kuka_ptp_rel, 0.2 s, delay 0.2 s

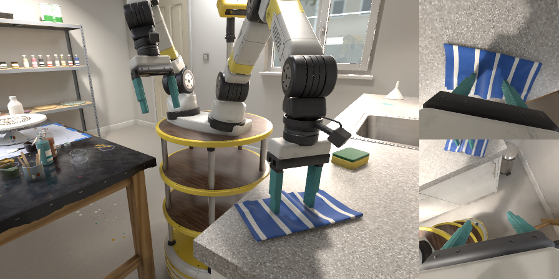R joints -11 22 31 105 -8 47 -36, 485 171 1080, 6 31 -95, 99 -17 1, 96. L joints 46 36 2 83 -10 55 14, 502 584 924, 0 0 -100, 79 -61 0, 70. Camera 960 722 1224, -74 -58 -33, -61 79 -1

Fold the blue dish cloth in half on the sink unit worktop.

R: PTP_REL {A1 4.21, A2 -5.23, A3 -0.41, A4 2.94, A5 2.07, A6 3.25, A7 -5.55}
R: GRIP(104.8)
L: PTP_REL {A1 1.34, A2 -0.27, A3 2.22, A4 0.76, A5 -1.69, A6 -0.29, A7 -9.12}
L: GRIP(79.5)
